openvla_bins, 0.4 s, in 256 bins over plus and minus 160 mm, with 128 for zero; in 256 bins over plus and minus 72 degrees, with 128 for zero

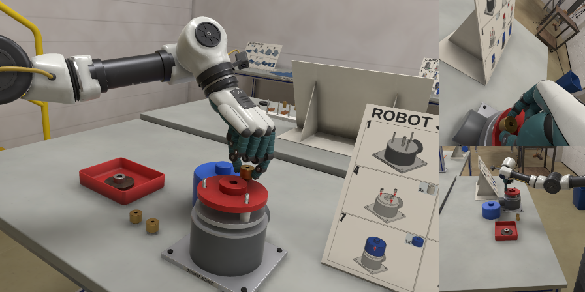R 47 39 605, -8 94 33, 80 26 -55, 10, tips 15 30 123, 15 65 125, 7 45 63, -10 43 56, -22 42 51. Base. Camera 387, 8 -94 -33

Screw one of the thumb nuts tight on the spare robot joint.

128 128 128 128 128 128 40 128 124 129 128 133 129 128 128 128 128 128 128 128 128 128 128 128 128
